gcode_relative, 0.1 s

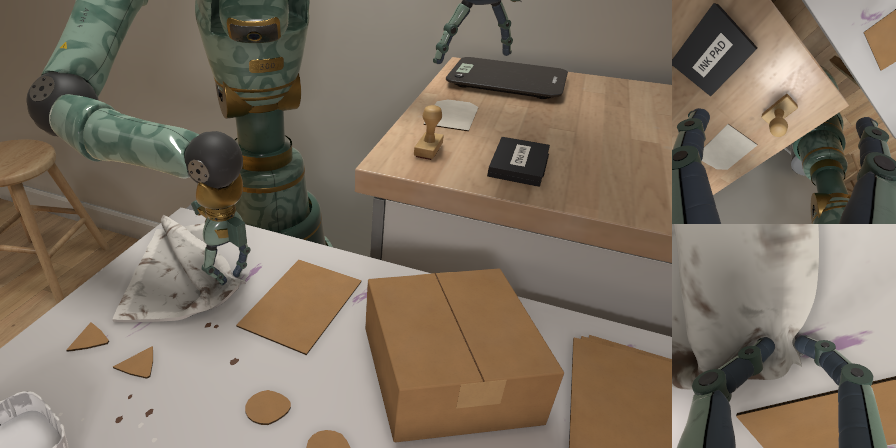R 389 -149 12, 0 0 -100, -42 91 0, 11, tips 0 -11 97, 0 11 97. L 409 181 284, 0 0 -100, 0 -100 0, 83, tips 0 50 96, 0 -49 97. Camera 972 -226 477, -77 31 -56, 37 93 1

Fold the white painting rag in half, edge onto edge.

T1 G91 G1 X0.4 Y-1.1 Z-0.9 A0.0 B0.0 C0.0 S0.0
T1 M100 (thumb) 0.0 1.6 0.0
T1 M100 (index) 0.0 -1.4 0.1
